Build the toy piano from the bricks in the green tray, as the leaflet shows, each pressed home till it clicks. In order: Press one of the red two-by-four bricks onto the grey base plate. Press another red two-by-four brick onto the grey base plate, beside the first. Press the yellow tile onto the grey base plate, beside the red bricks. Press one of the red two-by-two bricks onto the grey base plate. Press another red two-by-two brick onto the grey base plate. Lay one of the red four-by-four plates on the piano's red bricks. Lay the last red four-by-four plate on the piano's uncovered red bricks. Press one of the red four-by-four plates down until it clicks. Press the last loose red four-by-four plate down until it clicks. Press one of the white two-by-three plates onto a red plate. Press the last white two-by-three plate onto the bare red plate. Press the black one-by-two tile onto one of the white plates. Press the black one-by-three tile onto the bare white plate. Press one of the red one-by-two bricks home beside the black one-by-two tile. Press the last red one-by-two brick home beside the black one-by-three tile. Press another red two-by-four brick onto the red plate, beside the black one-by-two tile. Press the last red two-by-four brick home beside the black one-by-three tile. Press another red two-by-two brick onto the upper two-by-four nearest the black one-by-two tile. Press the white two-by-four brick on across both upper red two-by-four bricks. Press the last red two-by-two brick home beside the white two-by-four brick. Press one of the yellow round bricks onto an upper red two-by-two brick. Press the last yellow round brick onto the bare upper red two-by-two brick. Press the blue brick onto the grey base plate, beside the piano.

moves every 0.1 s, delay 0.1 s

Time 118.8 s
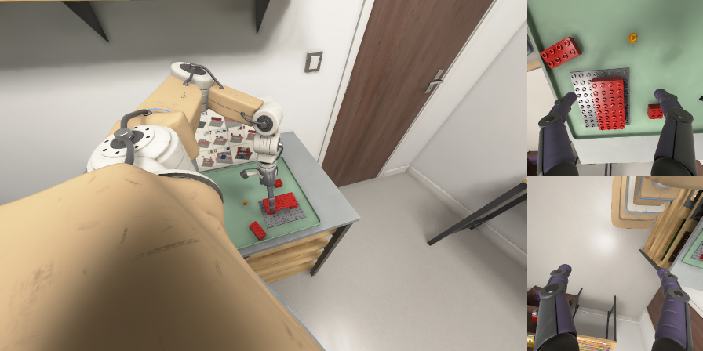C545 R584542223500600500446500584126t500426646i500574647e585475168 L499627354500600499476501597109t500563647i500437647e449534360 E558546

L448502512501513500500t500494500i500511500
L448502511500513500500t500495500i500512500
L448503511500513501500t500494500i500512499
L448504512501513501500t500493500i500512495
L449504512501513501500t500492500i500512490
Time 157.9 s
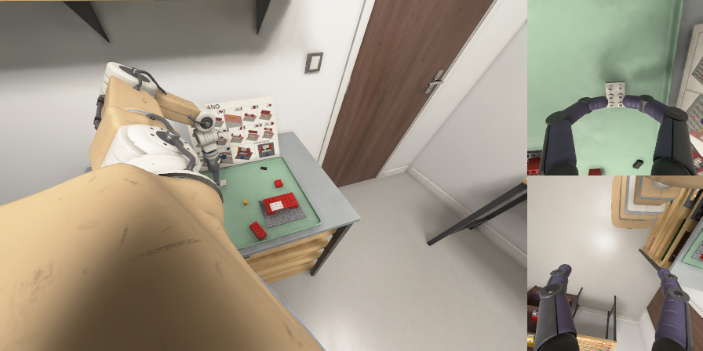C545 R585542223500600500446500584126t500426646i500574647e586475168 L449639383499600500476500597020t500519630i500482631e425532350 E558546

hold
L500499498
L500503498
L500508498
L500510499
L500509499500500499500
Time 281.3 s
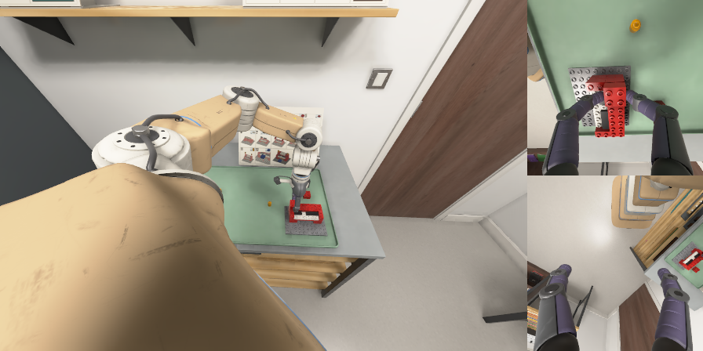C545 R585542223500600500446500584126t500426646i500574647e586475168 L531637351499600499504501600029t500523646i500477646e484545359 E558546

L499486498e504487501
L500484497i500497500e503486501
L500486495501500500500t500501500e504489500
L501491488t500501500e506491499
L503495482t500501500e509496498
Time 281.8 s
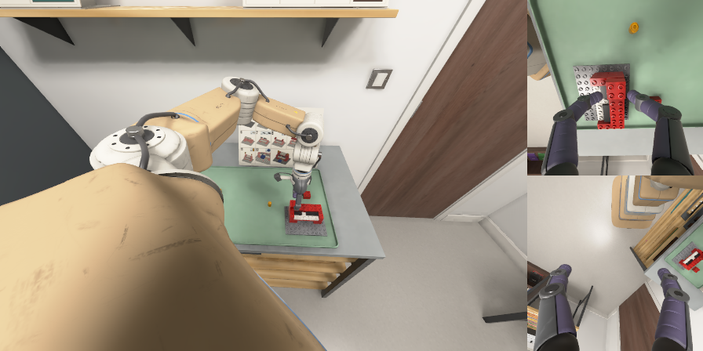C545 R585543223500600500446500584126t500426646i500574647e586476168 L531632350500600500504500600037t500527646i500473647e485539359 E558546

L503499483e510501497
L502500489
L500503494
L499505497
L499507499
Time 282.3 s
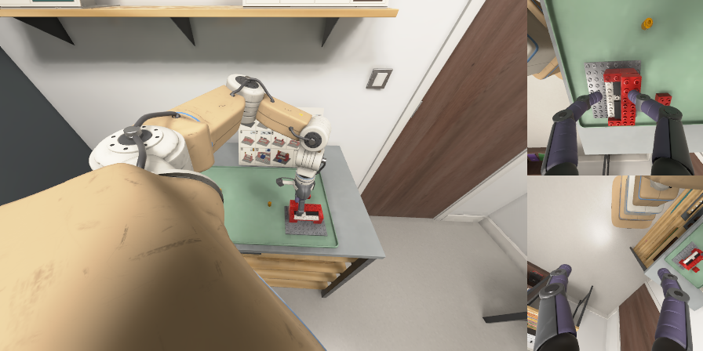C545 R585542223500600500446500584126t500426646i500574647e585475168 L532632344499600499504501600038t500528646i500473647e487540358 E558546

L500508499
L499509499
L498509499t500503501
hold
hold
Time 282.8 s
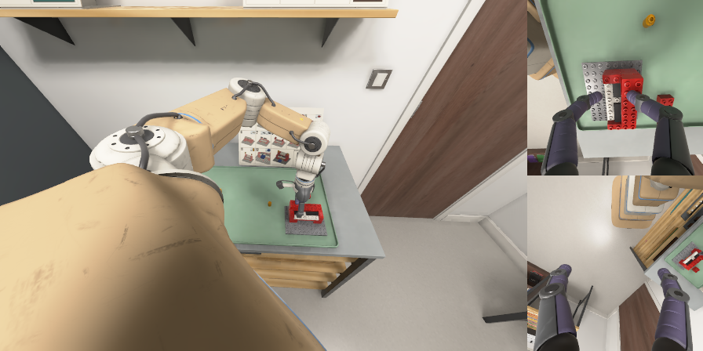C545 R585542224500600500446500584126t500426646i500574647e586475169 L533635345500600501504499600036t500525644i500473647e488541359 E558546

L498508499t500505503
L498509499
R499499500 Lt500507504
L498509498
Lt500508504
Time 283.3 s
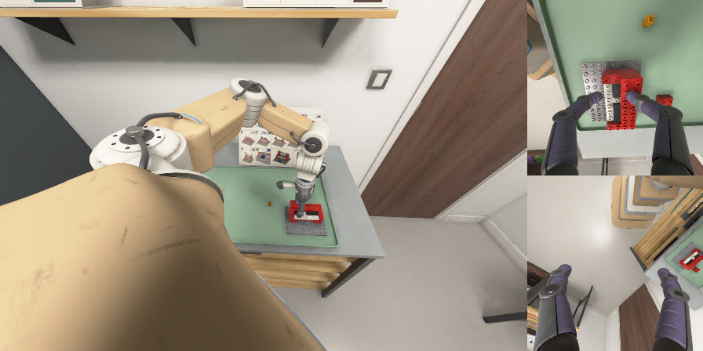C545 R585543224500600500446500584126t500426646i500574647e586476170 L533635345500600502503498600035t500525645i500473647e489541359 E558546

Lt500509504
hold
L498511498t500510504
Lt500511504
hold
L498512499t500512504
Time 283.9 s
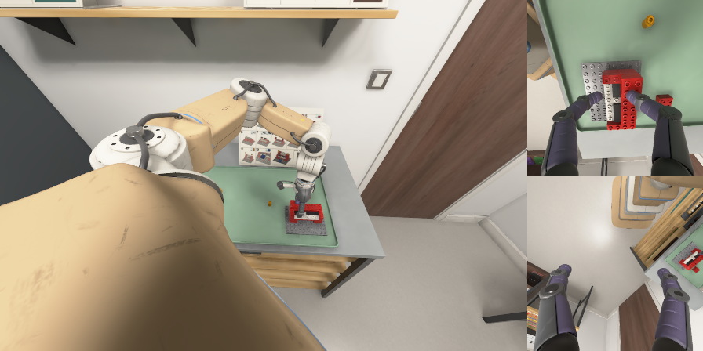C545 R585543224500600500446500584126t500426646i500574647e586476170 L533635345500600503503497600036t500525645i500473647e489541359 E558546

hold
Lt500513504
L498510499
L498500499t500514504
L498489500
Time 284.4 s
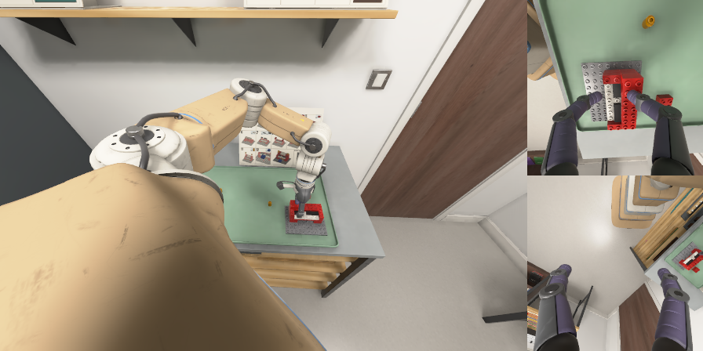C545 R585543224500600500446500584126t500426646i500574647e586476170 L533634344499600502504498600039t500528647i500473647e489541359 E558546

L499479501e498484502
L498475500e498478502
L498482498t500494498e500485501
Lt500490497
Lt500490497
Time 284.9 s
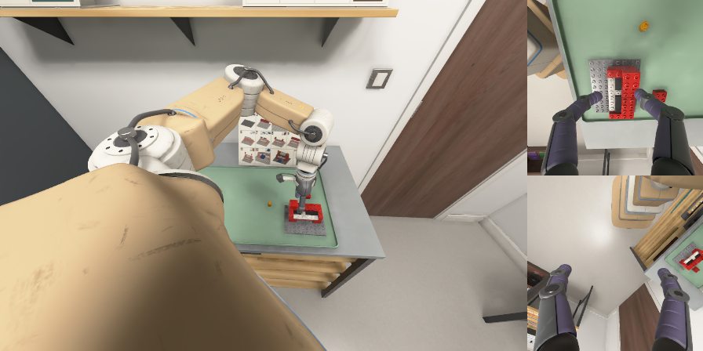C545 R585542223500600500446500584126t500426646i500574647e586475168 L532626344500600500504500600042t500532647i500473647e487534359 E558546

hold
hold
hold
L499499501t500495500i500505500
L498499503
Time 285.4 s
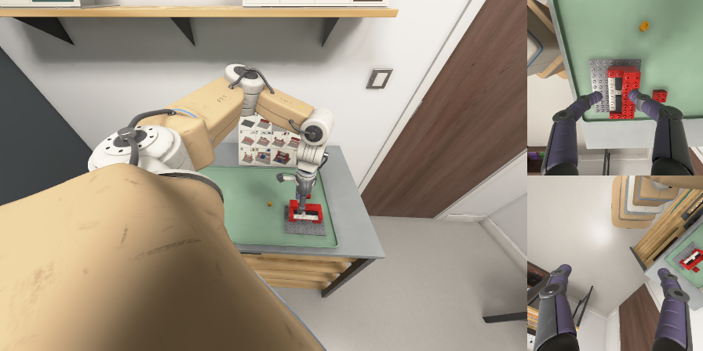C545 R585543223500600500446500584126t500426646i500574647e586475168 L532626344499600499504501600035t500526646i500475647e487534359 E558546

L498500504501501500500t500495500i500505500
L498501505t500495500i500505500
L498502505t500495500i500505500
L498502505t500495500i500505500
L498502505500501499500t500495500i500505500
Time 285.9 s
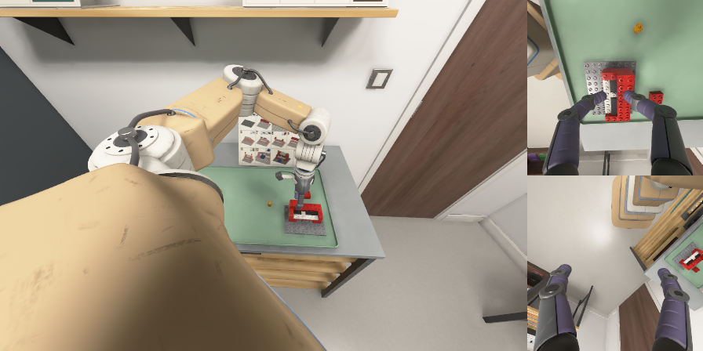C545 R585543223500600500446500584126t500426646i500574647e586475168 L531628348499600500505500600020t500518646i500482647e486535359 E558546

L498503505t500495500i500505500
L498503505t500495500i500505500
L498503504500501500500t500495500i500505500
L498503504t500495500i500505500
L498503504t500497499i500505498
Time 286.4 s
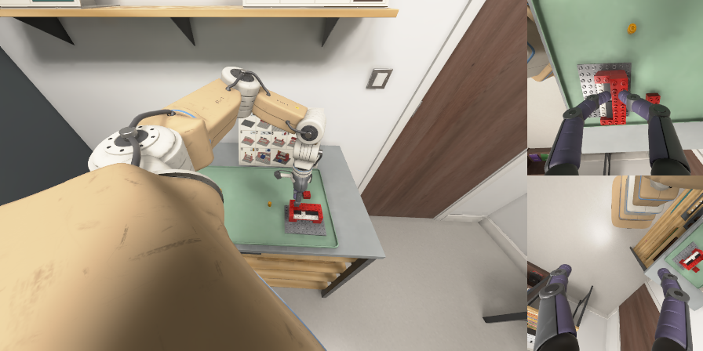C545 R585543223500600500446500584126t500426646i500574647e586475168 L531630350500600500506500600007t500512646i500488647e484536360 E558546

L499503503t500491496i500513494
L499503501t500497499i500504499
L499503499t500494498i500508497
L499505499t500492497i500512495
L500506499t500503502i500497502
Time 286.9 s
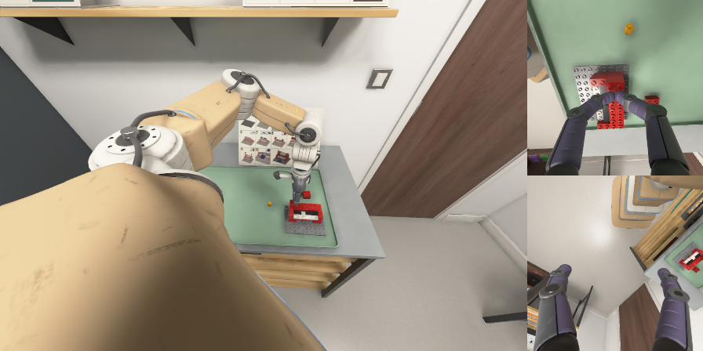C545 R585543223500600500446500584126t500426646i500574647e586475168 L530633352500600500506500600000t500507644i500494644e484537359 E558546

L500506498
L500505498t500504502
L500507498t500504502
L500507498500501500500t500505502
Lt500506503i500496502
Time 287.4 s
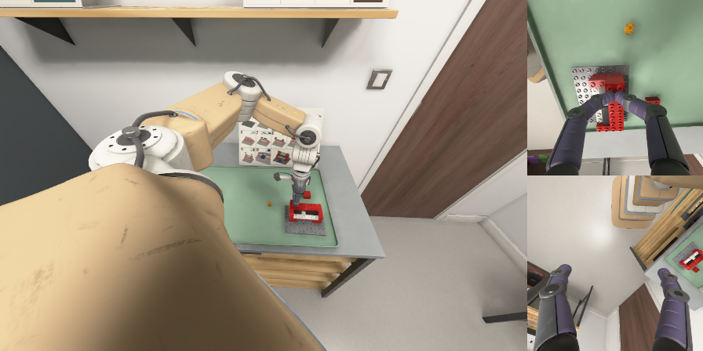C545 R585543224500600500446500584126t500426646i500574647e586476169 L531634352500600501507499600000t500507644i500493645e485538360 E558546

hold
L500507499t500507504i500495503
L500506499t500510504i500491503
L500499499t500511504
L500491499t500513504i500489503
L499482499t500510503
L498476498t500499499i500499500
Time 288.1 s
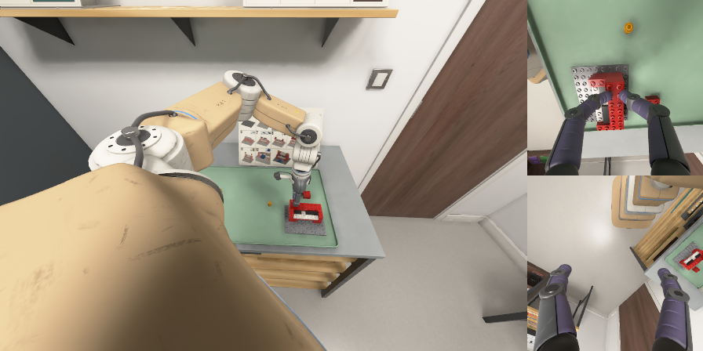C545 R585543224500600500446500584126t500426646i500574647e585475168 L530630352500600500507500600018t500519648i500484648e484536359 E558546

L498482497t500494498i500503499
Li500504499
L500498499
hold
hold
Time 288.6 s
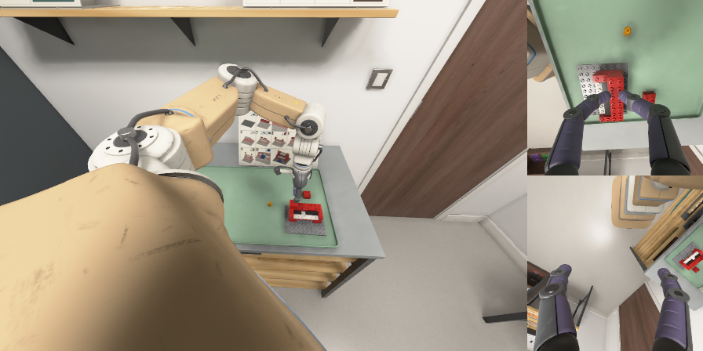C545 R585543223500600500446500584126t500426646i500574647e586475168 L530626352500600500507500600010t500513646i500487647e483534360 E558546

hold
B498502499
Li500501500 B490506495
B480512489
B470519483
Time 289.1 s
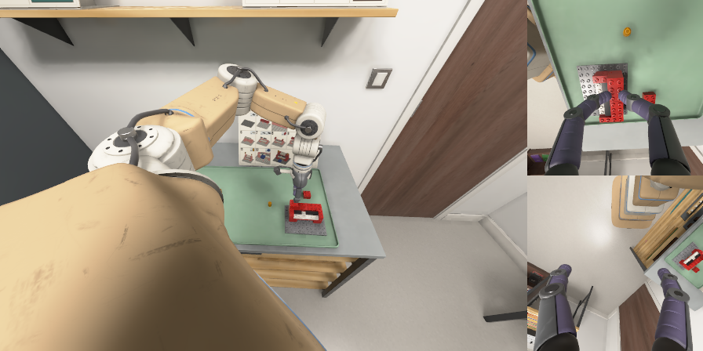C545 R584543223499600500446500584126t500426646i500574647e584475168 L529626351500600500507500600009t500513646i500488647e481534360 E558546

B462525479
B456529476
B452531474
B451532473
B453531474
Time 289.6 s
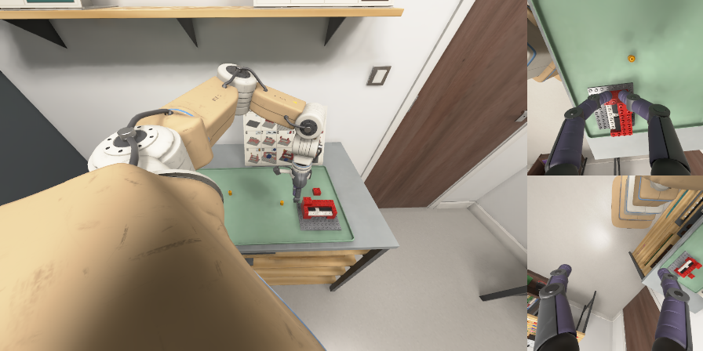C545 R584542223500600500446500584126t500426646i500574647e582475167 L530626351500600500507500600008t500513646i500488647e481534360 E558546

B456529476
B463524480
B470519484
B481513490
B491506495
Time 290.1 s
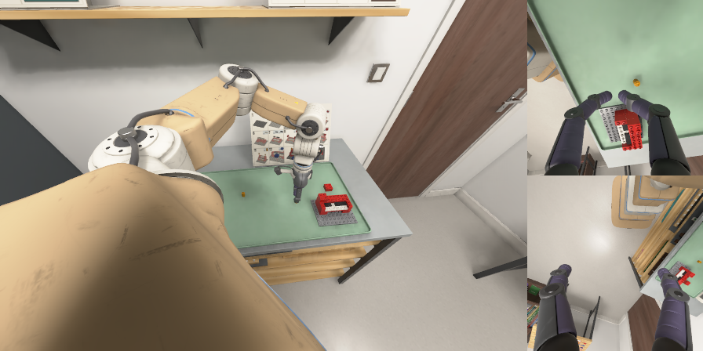C545 R586542224500600500446500584126t500426646i500574647e586476168 L531626352500600500507500600008t500513646i500488647e485534360 E558546

hold
hold
hold
hold
hold
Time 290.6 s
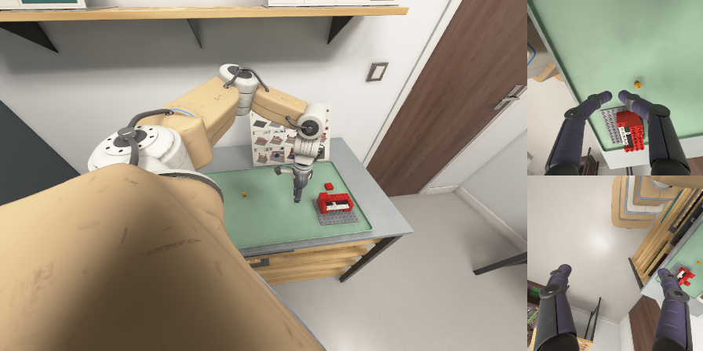C545 R585543223500600500446500584126t500426646i500574647e585475168 L530626352500600500507500600008t500513646i500488647e482534360 E558546

hold
hold
hold
hold
L486499502500501500500t500504500i500495500
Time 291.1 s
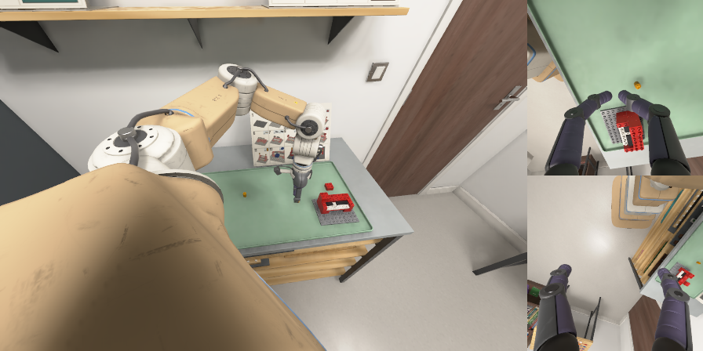C545 R585543223500600500446500584126t500426646i500574647e586475168 L530626352500600500507500600008t500513646i500488647e483534360 E558546

L471500507500503500500t500516500i500484500
L458502511500505500500t500518500i500482500
L450503513500505500500
L448504514500505500500
L448504514500506500500
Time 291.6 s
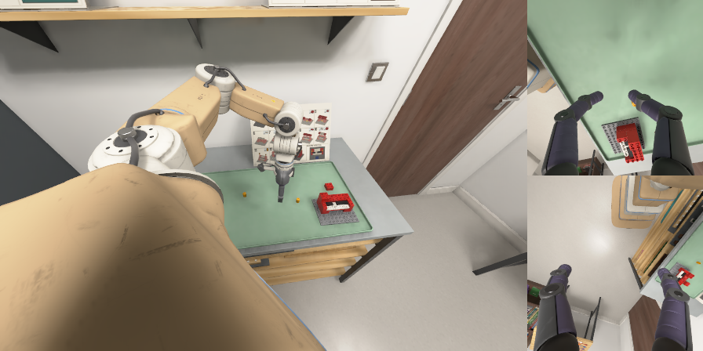C545 R585542223500600500446500584126t500426646i500574647e586475168 L508628358500600500515500599044t500531646i500471647e461535362 E558546

L448505514500506500500
L447505514500506501500
L448505513500506501500
L447506514501505500500
L447506514501505500500
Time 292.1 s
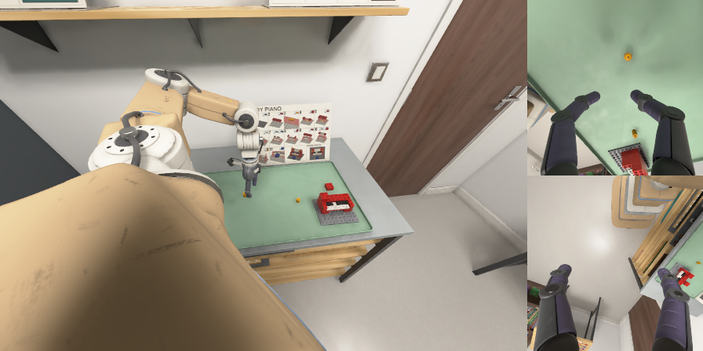C545 R585543223500600500446500584126t500426646i500574647e586476168 L483631365500600500525500597045t500531646i500470647e434536355 E558546

L449506514500506500500
L448506514500506501500
L449506514501506501500e474501480
L449507513501506500500
L448508513500506500500
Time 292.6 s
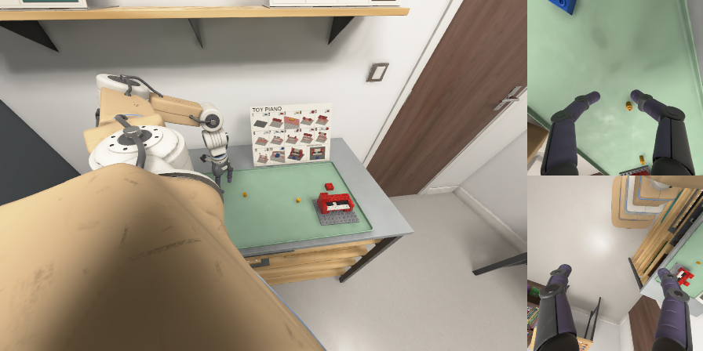C545 R585543223500600500446500584126t500426646i500574647e586476168 L455636373500600500535500594045t500531646i500470647e418536345 E558546

L448508514501505500500
L448508514501505500500
L449508513501506501500
L449508513501506501500e499503499
L460507511501506500500
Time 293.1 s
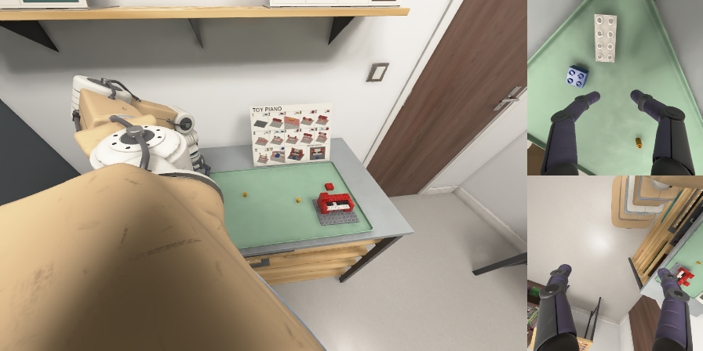C545 R585543223500600500446500584126t500426646i500574647e587476168 L426641381500600499545500589045t500531646i500470647e414535341 E558546

L469506508501505500500
L479505505501504500500
L488503502
L494501500500501501500
hold
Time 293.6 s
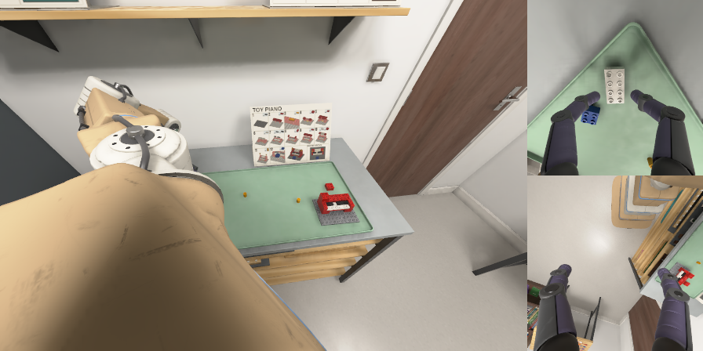C545 R585543223500600500446500584126t500426646i500574647e587476168 L413645384501600500551500586045t500531646i500470647e417537343 E558546

hold
L500504499501501500500
L500510499
L501511499
L500508498
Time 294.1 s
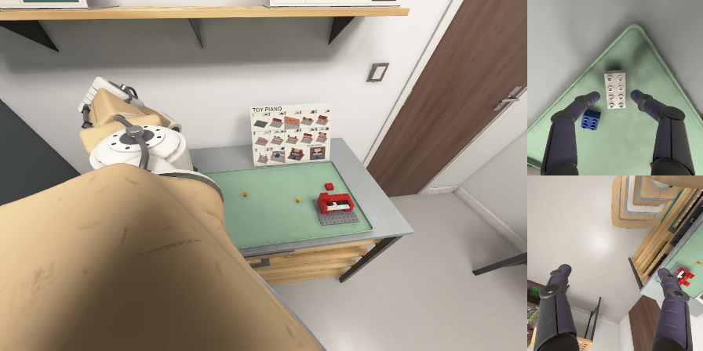C545 R585543223500600500446500584126t500426646i500574647e587476168 L413649385500600500552500585045t500531646i500470647e419538345 E558546

L500505498
L500502498e506499506
L500500498
hold
L500498499
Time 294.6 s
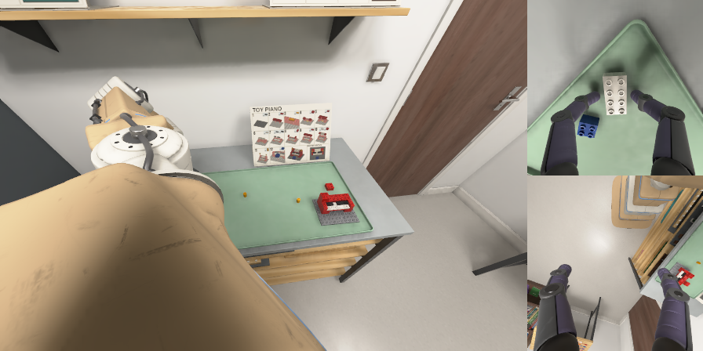C545 R585543223500600500446500584126t500426646i500574647e587476168 L413651384500600500552500585045t500531646i500470647e421538347 E558546

hold
Lt500495500i500506500
hold
Lt500495500
Lt500495500i500506500
Lt500495500i500506500
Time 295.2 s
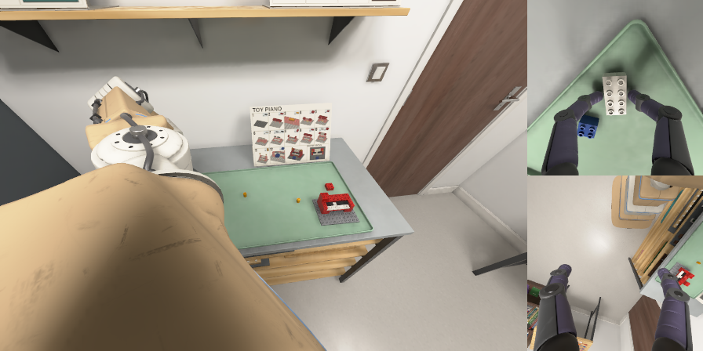C545 R585543223500600500446500584126t500426646i500574647e587476168 L413651385500600500552500585035t500526646i500475647e421538347 E558546

Lt500495500i500506500
Lt500499500i500502500
Lt500497499i500506498
Lt500493498i500511496
Lt500491497i500514495
Lt500491497
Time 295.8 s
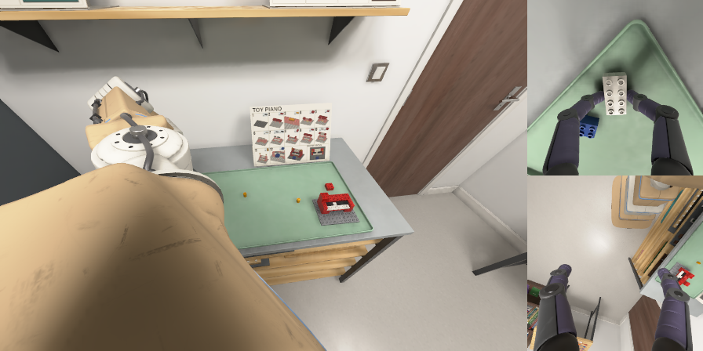C545 R585543223500600500446500584126t500426646i500574647e587476168 L413651384500600500552500585027t500523646i500479647e421538347 E558546

L500497498t500490497i500514496
L500495498
L500491498
L500487499
L500483499
